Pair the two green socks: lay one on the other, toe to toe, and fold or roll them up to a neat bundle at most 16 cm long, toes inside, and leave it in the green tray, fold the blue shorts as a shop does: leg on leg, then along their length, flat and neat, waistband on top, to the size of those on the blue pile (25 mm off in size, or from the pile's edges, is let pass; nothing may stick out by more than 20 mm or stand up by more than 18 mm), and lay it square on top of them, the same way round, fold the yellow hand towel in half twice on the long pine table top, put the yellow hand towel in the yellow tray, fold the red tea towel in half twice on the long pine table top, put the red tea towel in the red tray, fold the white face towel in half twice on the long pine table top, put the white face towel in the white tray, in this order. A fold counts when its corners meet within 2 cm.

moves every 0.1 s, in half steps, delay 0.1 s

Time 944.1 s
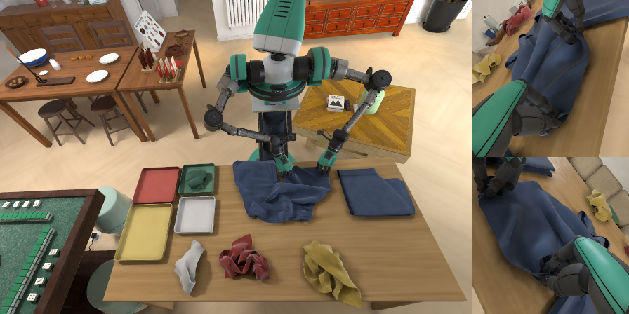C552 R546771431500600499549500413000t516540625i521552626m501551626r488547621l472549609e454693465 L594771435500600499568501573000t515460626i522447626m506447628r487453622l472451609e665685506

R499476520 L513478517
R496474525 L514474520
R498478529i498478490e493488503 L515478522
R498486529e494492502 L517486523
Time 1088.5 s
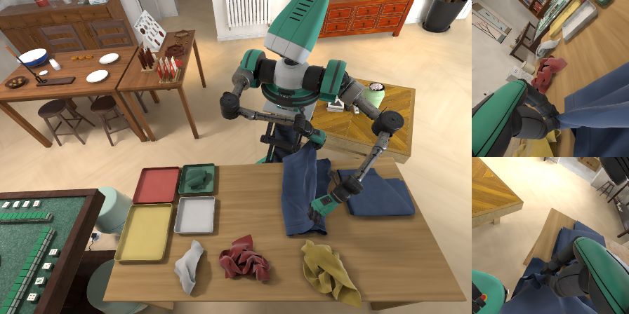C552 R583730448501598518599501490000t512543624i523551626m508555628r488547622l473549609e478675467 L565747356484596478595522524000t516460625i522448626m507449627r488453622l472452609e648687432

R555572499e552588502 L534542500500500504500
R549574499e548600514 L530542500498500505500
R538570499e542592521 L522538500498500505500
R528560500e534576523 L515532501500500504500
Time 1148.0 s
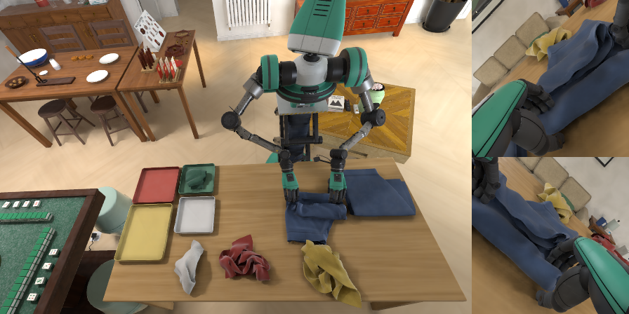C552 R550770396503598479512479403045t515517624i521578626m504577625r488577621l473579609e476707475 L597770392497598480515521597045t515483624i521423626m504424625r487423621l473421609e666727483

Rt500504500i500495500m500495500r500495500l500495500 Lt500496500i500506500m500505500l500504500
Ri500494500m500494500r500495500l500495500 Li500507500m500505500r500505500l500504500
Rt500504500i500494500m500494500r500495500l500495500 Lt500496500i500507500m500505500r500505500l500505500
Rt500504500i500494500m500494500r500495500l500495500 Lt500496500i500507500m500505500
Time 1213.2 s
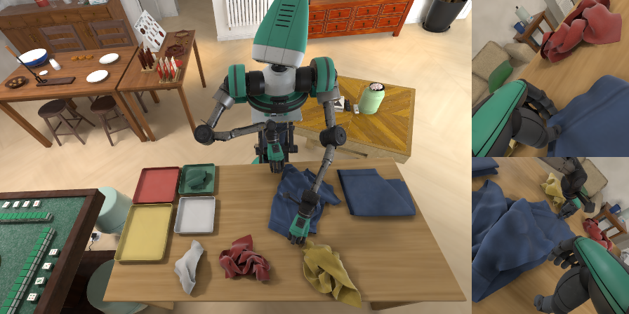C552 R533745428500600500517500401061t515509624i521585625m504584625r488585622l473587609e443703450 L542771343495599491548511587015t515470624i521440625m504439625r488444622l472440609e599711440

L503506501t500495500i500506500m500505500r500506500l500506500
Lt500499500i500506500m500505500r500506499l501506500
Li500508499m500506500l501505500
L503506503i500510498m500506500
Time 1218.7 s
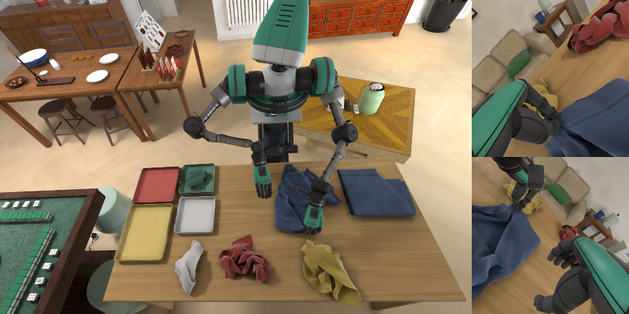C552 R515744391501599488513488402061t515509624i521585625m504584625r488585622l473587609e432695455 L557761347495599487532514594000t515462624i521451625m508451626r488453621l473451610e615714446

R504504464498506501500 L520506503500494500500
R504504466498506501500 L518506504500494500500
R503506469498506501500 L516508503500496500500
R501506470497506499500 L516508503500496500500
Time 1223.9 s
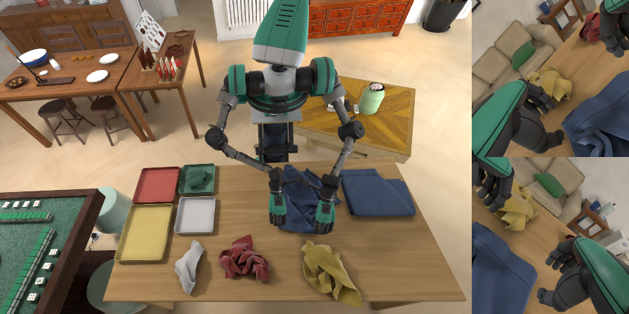C552 R529755360500600490501490400041t514519624i521575625m504575626r488576622l473578609e459699439 L569757350497599490529510595037t516479624i521428626m504427625r487428621l472425609e623713449

R512518493506476500500 L491518499506522498500t500496500i500502500
R514524491507474502500 L491524499507524497500t499501500i500499500
R512526491507476502500 L492526501507524497500t500501500
R507528495504484500500 L494526502504516499500
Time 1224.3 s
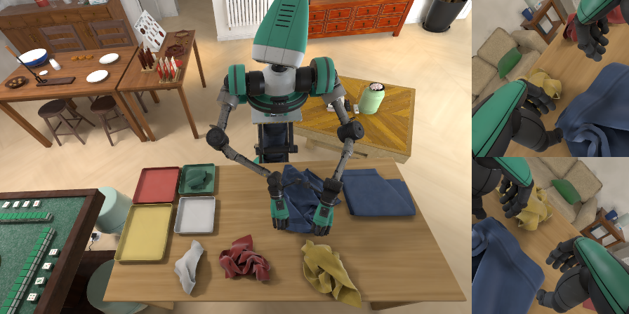C552 R531760358500600495517495402044t514517624i521576625m504576626r488577622l473579609e460699438 L567761350498600495543505590033t515476624i521430626m504428625r487428621l472426609e622712447

R502526499502492499500 L496522501502508499500
R501524502 L499522503
R501522502 L501522502
R499522503 L500522500
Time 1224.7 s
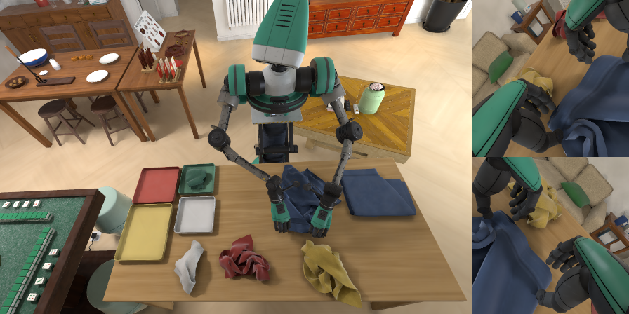C552 R532765358500600497523497403044t514517624i521576625m504576626r488577622l473579609e462701438 L566766351499600497548503587034t515478624i521429626m504428625r487428621l472426609e620712446

R500522500 L500518500
R500520500 L501516502e500500500
R500518500 L501514502e502500499
R500514500 L500512500
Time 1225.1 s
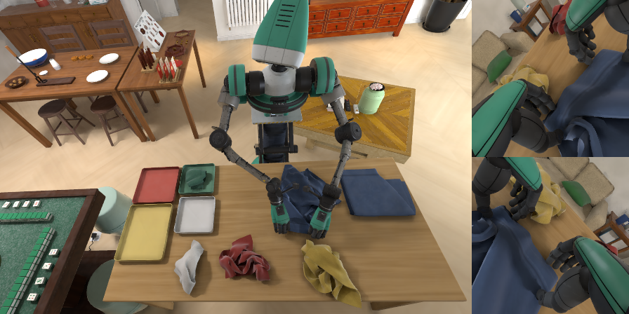C552 R532770358500600497523497403044t514517624i521576625m504576626r488577622l473579609e463703439 L566770351498600497548503587034t515478624i521429626m504428625r487428621l472426609e619713447

R500510500 L500510500
R500506500 L500508500
Rt501500500
Rt501500501
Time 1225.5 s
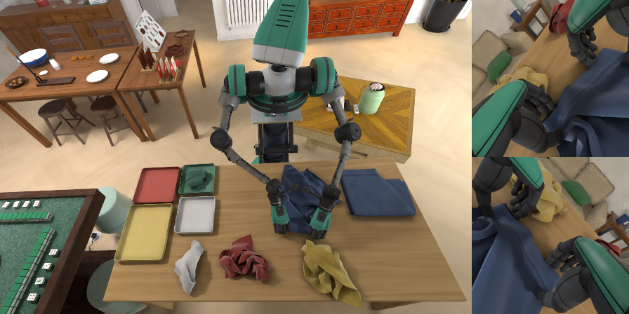C552 R532771358500600496523496403044t514517624i521576625m504576626r488577622l473579609e464704439 L566771351498600497548503587035t515478624i521429626m504428625r487428621l472426609e618713446

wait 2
Rt501505500i500495500m500495500r500494500l500495500 Lt501495500i500506500m500505500r500504500l500505500
R498506501
Rt501506500m500495500 L501508502i500506500r500504500l500505500
Ri500496500m500494500r500494500l500495500 Lt500495500i500506500m500505500r500504500l500505500
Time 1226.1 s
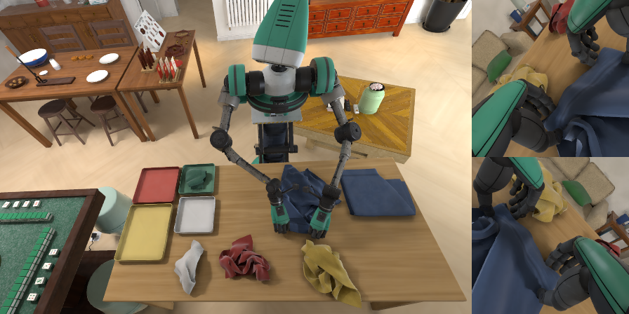C552 R532771358500600497523497403038t514519625i521572625m504572626r488572622l473575609e464704439 L566771351499600497548503587029t515476624i521433626m504432625r487432621l472430609e618713446

R498506501t501505500i500496500m500494500r500494500l500495500 Li500506500m500505500r500504500l500505500
Rt501506500i500496500m500494500r500494500 L503508501t501495500i500507500m500505500r500504500l500505500
R498506501t501506500i500495500m500494500r500494500l500495500 Lt501494500i500507499m500505500r500504500l500505500
R499506503t501507499i500495500m500494499r500494500l500495500 L503508501t501494500i500508499m500505500r500504500l500505500
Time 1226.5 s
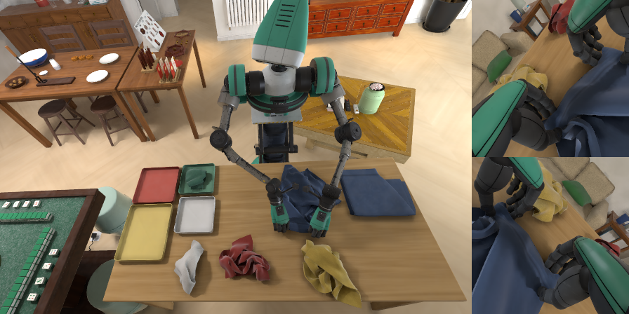C552 R532771359500600497523497403030t514522625i521569625m504566626r488565622l473570609e464704439 L566771351498600497548503587021t514474625i521439626m504437625r487436621l472436609e619713447

R499506503t501508499i500495500m500494499r500494500 L503508501t501493500i500508499m500505500r500504500l500505500
R497506503i500494500m500494500r500494499l500495500 L503508503t501498500m500506500r500504500l500505500
Ri500494500m500495500r500494499l500495500 Li500507499m500506499r500505500l500505500
Rt500506500i500493500m500494500r500494500l500495500 Li500507499m500506499r500505500l500505500
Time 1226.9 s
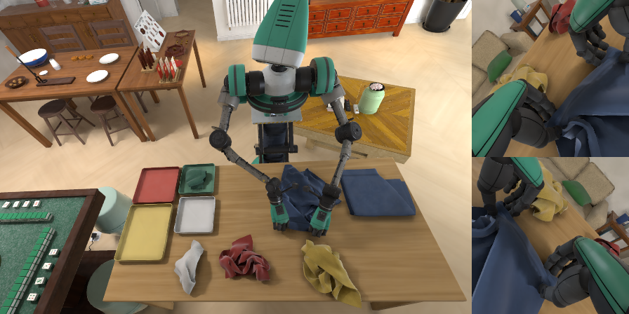C552 R532771359501600497523496403021t515527625i521565626m504561626r488558622l473564609e463704440 L567771351498600497548504587013t515472625i521445626m504442626r487441621l472442609e619713447

R498506501t500506500i500492499m500493499r500495500l500495500 L503510503i500507499m500506499r500505500l500505500
R499506503t500504500i500491499m500493499r500495500l500495500 Lt500499499i500507498m501506500r500505500l501505500
Rt501502499m500493499r500494500l500495500 Lm501506499r500505500l501505500
Ri499496499m500493499r500495500l500495500 Lm500506499r500505500
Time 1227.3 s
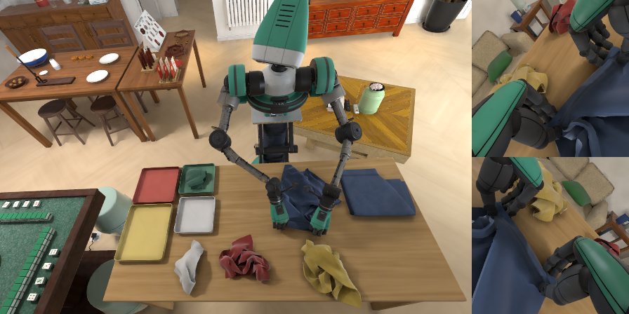C552 R532771359501600496523496403015t514528625i522560627m504555626r488552622l473557609e463704440 L567771351498600497548504587009t515472625i522450626m504448626r487447622l472448609e620713447

Rm500493499r500496500l500495500 Lt501488498i499505498m500502498r500506500
Rt501505499i499495498m500498498r500499500l500495500 Lt502472491i498513494m500506496
Rt502520495i499487496m501495497l500496500 Lt504459482i497520490m501509494
Rt504534487i499480492m501491494 Lt504459479i496522489m501511494
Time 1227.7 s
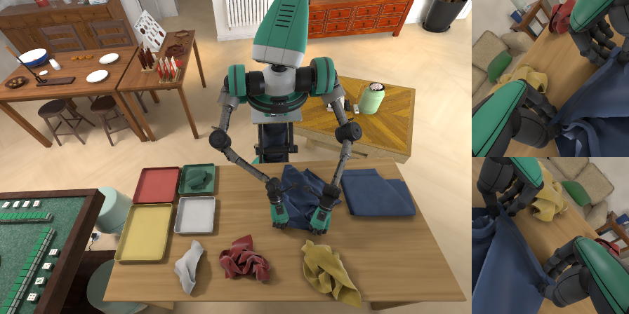C552 R532771359501600496523496403013t515528625i521559626m504552626r487548622l473551609e463704440 L567771352498600497548504587001t516467624i523452625m503449625r487452622l473451609e620714447

Rt506542479i498476489m501488493
Ri498477489r500499500l500499500 Li496524488m502512494
Rm501488494 Lt505461479i496524487m503512494
Rt504533482m502488494 Lm502513494
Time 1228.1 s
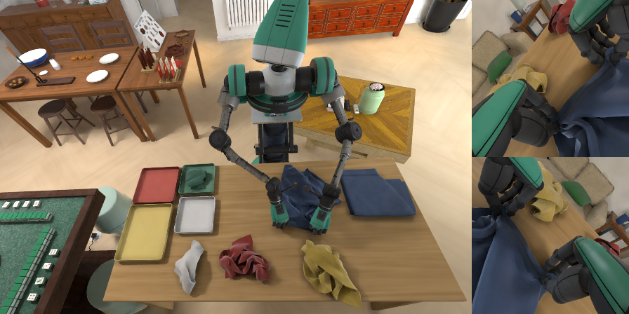C552 R532771360501600496523496403000t516539622i522555625m503550625r487548622l473549609e463704440 L567771352498600497548504587000t516464623i521451625m506451625r487453622l473451609e620714447

Rt504534482i497475489
R496506500m503488495
Ri497474488m500487493 Lt505461479i496524487m500513493
Rt503535481i497473488m500486493 Lt505460479
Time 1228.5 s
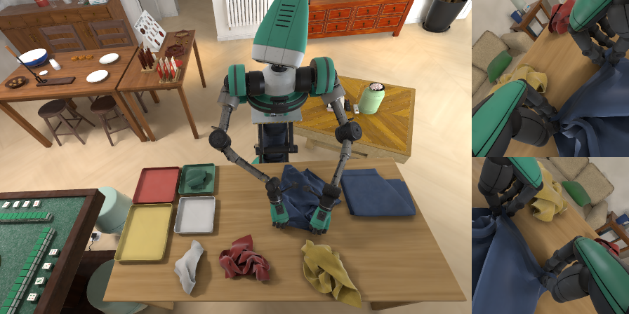C552 R532771360501600496523496403000t517539623i522556626m505550626r487547622l473549609e463704440 L567771352498600497548504587000t516464623i522451625m505452625r487453622l473451609e620714447

hold
Ri497473487m501486493
Rt504537480i497472487m502486493
Rt504537479m503487493
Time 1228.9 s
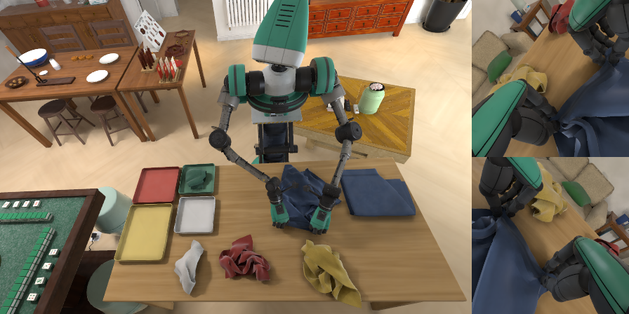C552 R532771360501600496523496403000t517539623i521555627m502548626r487547622l473549609e463704440 L567771352498600497548504587000t516463624i522450625m504452626r487453622l473451609e620714447

R496504501 L503504501500500500500
R497500503500500500500t504538478i497472486 L503498503498500501500
R497490503498500501500e487492500 L504490505496498501500
R498478505496500500500e483488500 L503478507496498501500
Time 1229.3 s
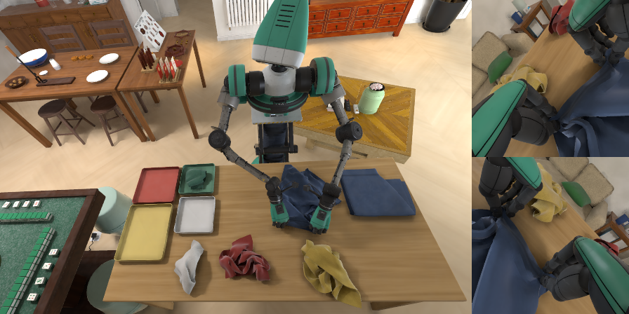C552 R532770360501600496523496403000t517539623i522554627m503548626r487547622l473549609e462704440 L567770352497600496548505587000t516463624i522450626m504452626r487453622l473451609e620714448

R496468508493500498500 L502468510494500502500
R497464510493500498500 L502462510493500503500
R499460509492500501500 L502460512493500505500
R500460506491500499500 L502460512493500505500
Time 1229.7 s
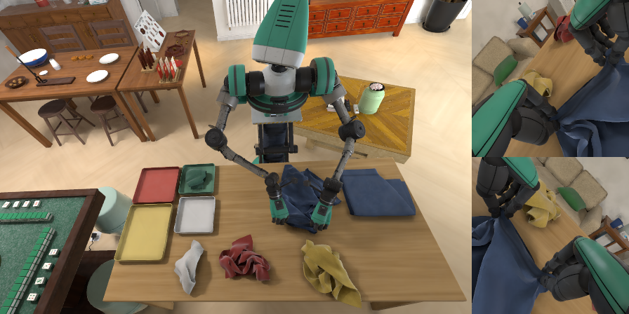C552 R532763361502600491523491403000t517539623i521554627m503548626r487547622l473549609e458702440 L566764354496600491548510587000t516463624i522450626m504452626r487453622l473451609e625714450

R498460507493500498500 L502460510493500505500
R501462508493500498500 L500462511494500502500
R500468506 L499466509494500502500
R500476506496500500500 L499474509
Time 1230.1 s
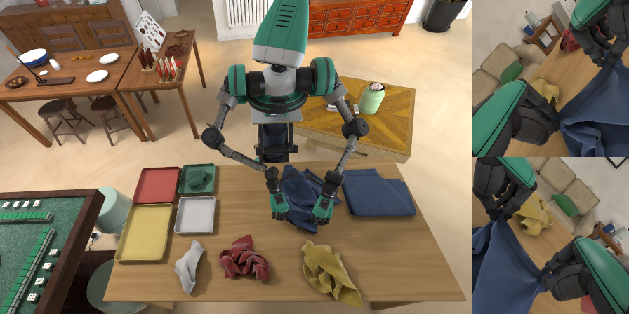C552 R532755363503599485522485404000t517539623i521554627m503548626r487547622l473549609e454701441 L567755356493599486548515587000t516463624i522450626m504452626r487453622l473451609e629713453

R500482504 L500484504499500503500
R499490503497500499500 L499490503499500503500
hold
hold
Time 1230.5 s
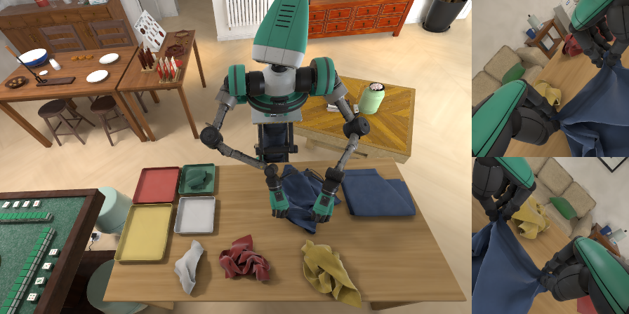C552 R532752363504598483522482404000t517539623i521554627m503548626r487547622l473549609e453700442 L566752357491598485547517586000t516463624i522450626m504452626r487453622l473451609e631713454

L500498500
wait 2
R500500500 L500502500
R501504497503500501500 L499506498
R500510496504500500500 L499512496504500499500
R500514494504500500500 L499516496505500496500
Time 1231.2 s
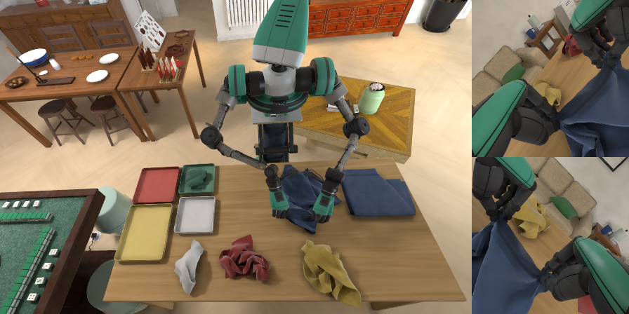C552 R532753363504599484522484404000t517539623i521554627m503548626r487547622l473549609e453700442 L566753357492599485547517586000t516463624i522450626m504452626r487453622l473451609e631713454

R499518492507500502500e511494494 L498520494505500496500
R498520490508500504500 L499524492507500495500
R500520487507500502500 L498526490507500497500
R498524490507500502500 L499528492507500497500
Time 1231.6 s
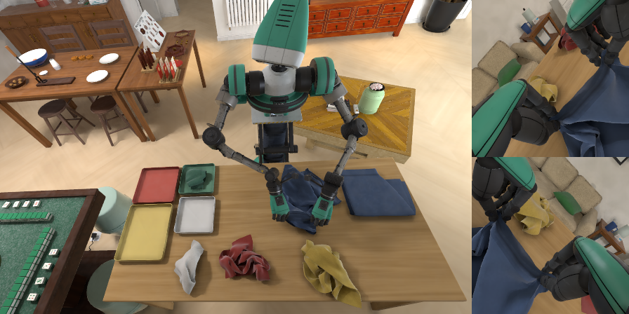C552 R532757361502599489522489403000t517539623i521554627m503548626r487547622l473549609e456699440 L566758355495599490548511587000t516463624i522450626m504452626r487453622l473451609e628713452

R499522492507500502500 L499522492507500495500
R499518492507500502500 L498518494505500496500
R500512494 L499514496
R500506496503500501500 L499508498502500499500
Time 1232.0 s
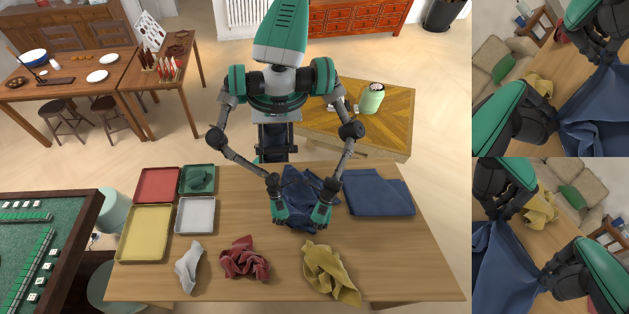C552 R531762359501600494523494403000t517539623i521554627m503548626r487547622l473549609e459700439 L566763354497600495548506588000t516463624i522450626m504452626r487453622l473451609e624713449

R500502500 L499502498
hold
hold
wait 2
R500500500 L501502502502500499500
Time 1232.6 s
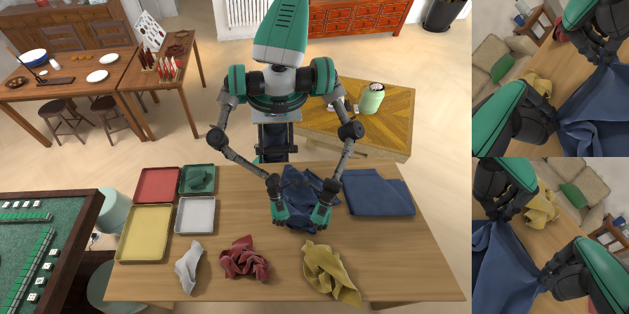C552 R531762359501600495523495403000t517539623i521554627m503548626r487547622l473549609e460700439 L566763353497600495548506587000t516463624i522450626m504452626r487453622l473451609e623713449

R500502500
R501504502503500501500 L501506502503500497500
R500506504 L501508504507500495500
R500508504503500501500 L502512506509500495500
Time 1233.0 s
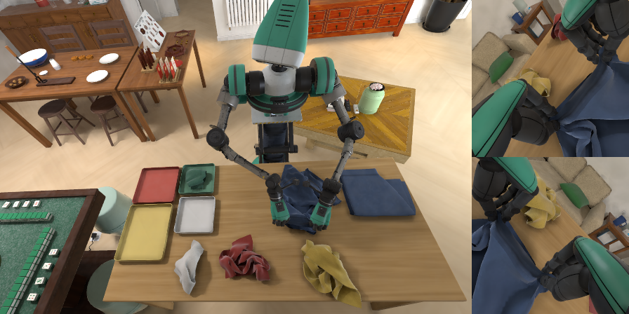C552 R531763359501600496523496403000t517539623i521554627m503548626r487547622l473549609e460700439 L566765354499600497548503588000t516463624i522450626m504452626r487453622l473451609e622713448

R500510504504500500500 L500514506509500495500
R501510502504500500500 L500514506509500495500
R501508502504500500500 L501510504507500497500
R501506502 L501508504506500498500
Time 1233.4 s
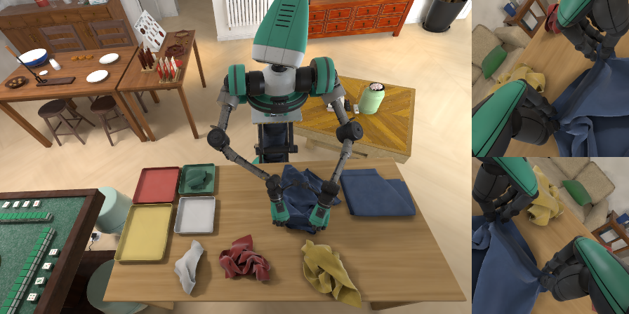C552 R532765360500600499523499403000t517539623i521554627m503548626r487547622l473549609e461701439 L566767355502600504548496588000t516463624i522450626m504452626r487453622l473451609e620712447

hold
L501502502501500497500
hold
hold
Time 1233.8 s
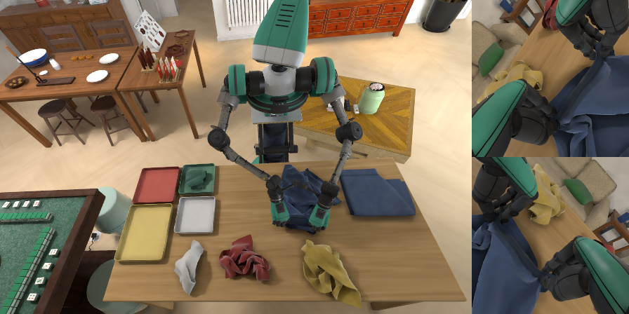C552 R532765360500600500523500403000t517539623i521554627m503548626r487547622l473549609e462701439 L566768356503600506548493587000t516463624i522450626m504452626r487453622l473451609e619712446

hold
L500498500
R498500501
hold
R498500501 L500498500
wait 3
Lt504465482i497521489m501509494r500497500l499498500
Lt501485493i499500499m500495498r500492500l497490501
Lt499509500i500482501m500477502r499475502l498480501
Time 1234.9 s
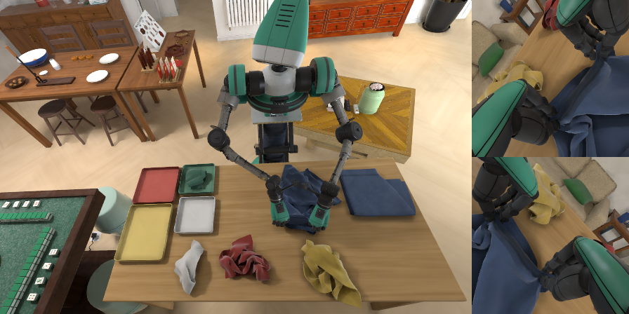C552 R531766360500600500523500403000t517539623i521554627m503548626r487547622l473549609e462701439 L566768356503600506548493587000t516463624i522450626m503452626r487453622l473451609e619712446

Lt499519501i499482499m502476500r499478501l500476500
Lt499525502i499478498m502479499r501481500
Lt500515501i500487499m501490499r501491498
Lt500505500i500494500m501497500r501496499l501496499
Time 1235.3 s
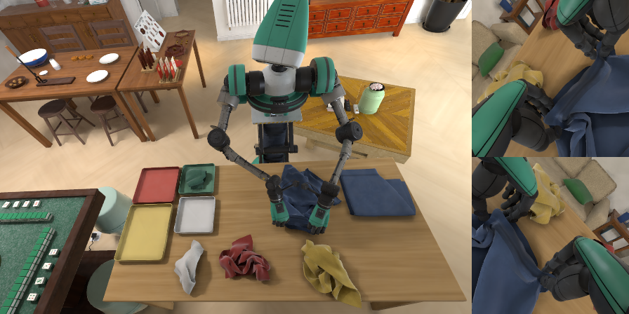C552 R531766360500600500523500403000t517539623i521554627m503548626r487547622l473549609e462701439 L566768356504600506548493587032t515477624i521431625m504429625r486429623l471427610e619712446

Lt500499500
Lm500501500
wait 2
L500498500
hold
L501494497502500499500
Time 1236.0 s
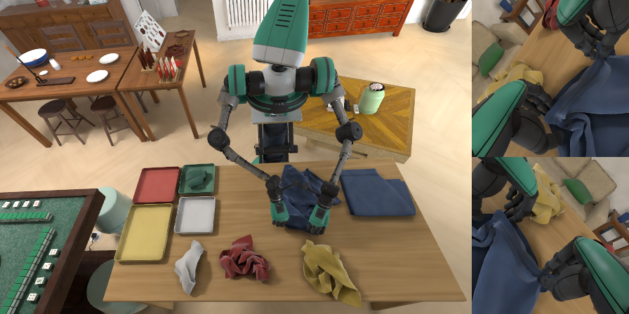C552 R531766360500600500523500403000t517539623i521554627m503548626r487547622l473549609e462701439 L566768356503600506548493587040t515481624i521425625m504426625r487425622l472423609e619712446

L500492496504500499500
L500492494504500499500
L502494493
L502494495502500499500
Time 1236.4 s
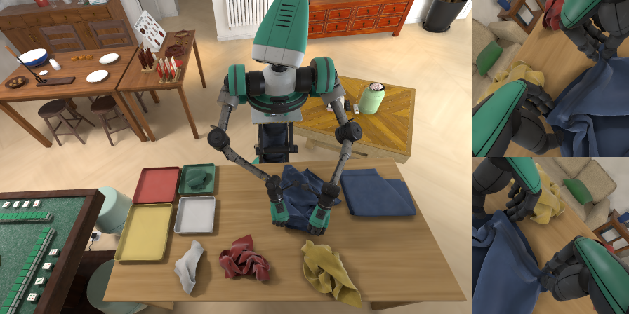C552 R531766360500600500523500403000t517539623i521554627m503548626r487547622l473549609e462701439 L566767355504600508548491587040t515481624i521425625m504426625r487425622l472423609e618711445

L501496497
hold
L500498500
hold
hold
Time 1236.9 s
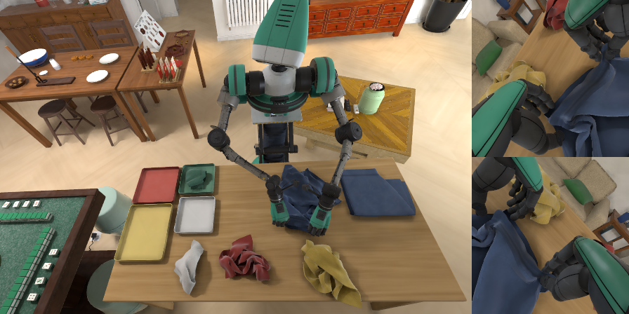C552 R531766360500600500523500403000t517539623i521554627m503548626r487547622l473549609e462701439 L567766354504600509548490587040t515481624i521425625m504426625r487425622l472423609e618710444

L500502500
hold
L499506503
L499508503
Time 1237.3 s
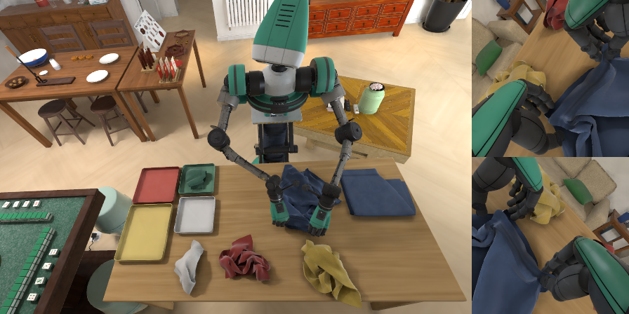C552 R531766360500600500523500403000t517539623i521554627m503548626r487547622l473549609e462701439 L567766354504600509548490587040t515481624i521425625m504426625r487425622l472423609e617710444

L499512503498500501500
L498512501
L498512501496500501500
L498512501
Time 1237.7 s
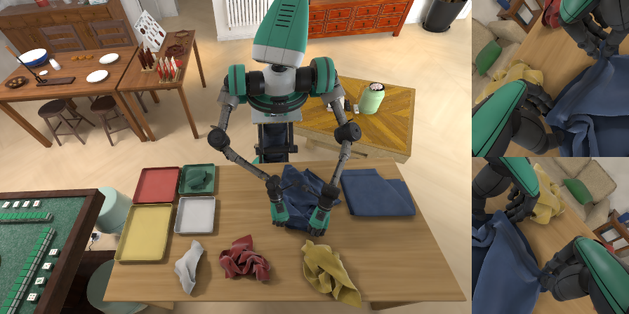C552 R531766360500600500523500403000t517539623i521554627m503548626r487547622l473549609e462701439 L566769354504600508548491587040t515481624i521425625m504426625r487425622l472423609e617711445

L501512502
L500510500498500501500
L500508500
L501506502
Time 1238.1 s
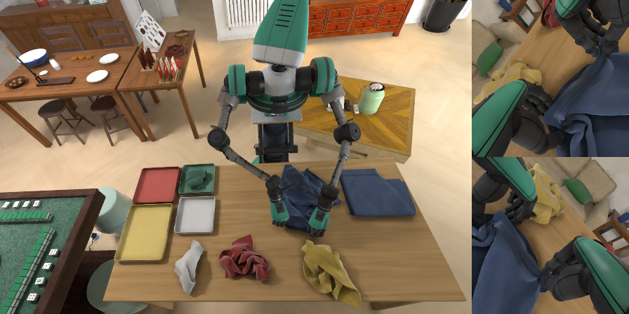C552 R531766360500600500523500403000t517539623i521554627m503548626r487547622l473549609e462701439 L566771354503600506548493587040t515481624i521426625m504426625r487425622l472423609e617712445

L501506502
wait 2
Lt500496500i500504500m500504500r500505500l500506500
hold
Lt500496500m500504500r500505500l500506500
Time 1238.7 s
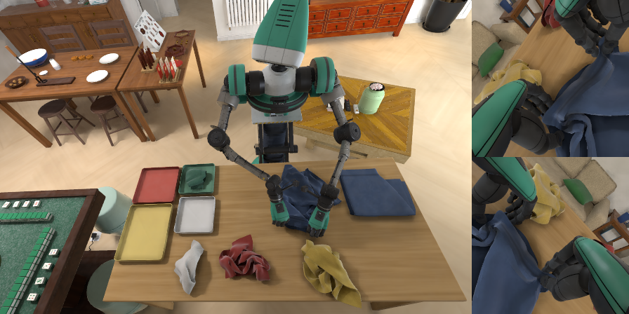C552 R531766360500600500523500403000t517539623i521554627m503548626r487547622l473549609e462701439 L566771354503600505548494587039t515480624i521427625m504427625r487426622l472424609e617713445

Lt500496500i500504500m500504500r500506500l500505500
L501506504m500504500l500505500
Lt500496500i500503500r500506500l500505500
Lt500496500i500503500m500504500r500506500l500505500
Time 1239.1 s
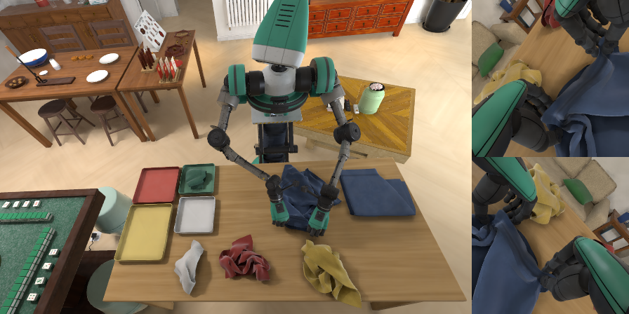C552 R531766360500600500523500403000t517539623i521554627m503548626r487547622l473549609e462701439 L566771354503600505548494587029t515475624i521431625m504432625r487433622l472432609e617713445

Lt500496500i500503500r500506500l500505500
L501504504t500496500i500503500m500504500r500506500l500505500
Lt500496500i500503501m500504501r500506500l500505500
Lt500496500i500503501r500506500l500505500
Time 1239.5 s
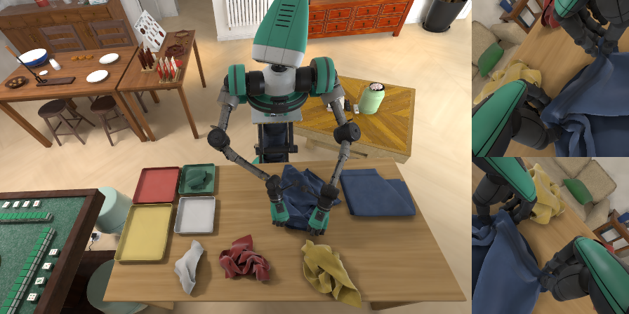C552 R531766360500600500523500403000t517539623i521554627m503548626r487547622l473549609e462701439 L566771354503600505548494587021t515471624i521434625m504436625r487440622l472438609e617713446

L503506503t500496500i500504500m500504500r500506500l501505500
Lt499495500i500506500m500505500r500506499l501505500
Lt499495500i500506500m500505500r500506499l500505500
Lt500495500i500505500m500505500r500506499l500505500
